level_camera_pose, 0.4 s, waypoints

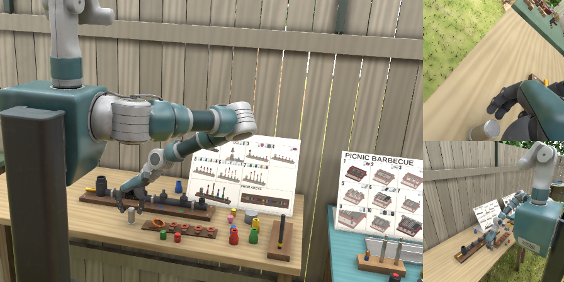R -245 688 1334, 0 100 0, -98 0 22, 44, tips 15 17 124, 23 76 126, 6 76 125, -10 40 66, -21 39 60. Base. Camera 745, 2 30 95, 100 -5 0
R439672583500600500402500522044t500500500i500500500m500500500r500500500l500500500 B500500500

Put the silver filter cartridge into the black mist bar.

R439672583500600500403500523033t500505500i500494500m500495500l501500499 B500499500
